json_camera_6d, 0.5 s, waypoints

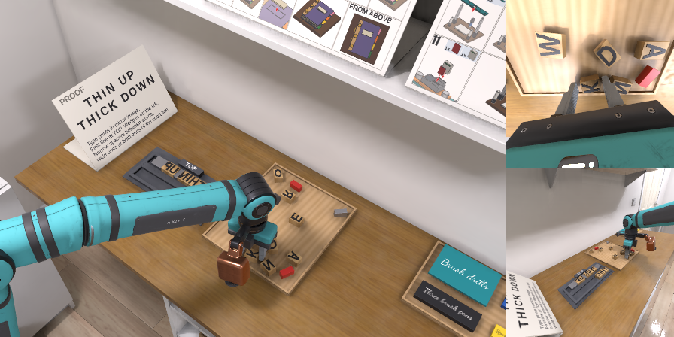R -1 210 1291, -1 67 74, 90 33 -28, 44. Base. Camera 1137, 1 -67 -75
{"arm": {"position": [-0.001, 0.210, 1.291], "rotation": [0.431, -0.670, 0.605, 0.902, 0.326, -0.283], "gripper": 0.044}, "base": [0.000, 0.000, 0.000]}

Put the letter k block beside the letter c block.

{"arm": {"position": [-0.002, 0.213, 1.294], "rotation": [0.431, -0.670, 0.604, 0.902, 0.326, -0.283], "gripper": 0.039}, "base": [0.000, 0.000, 0.000]}
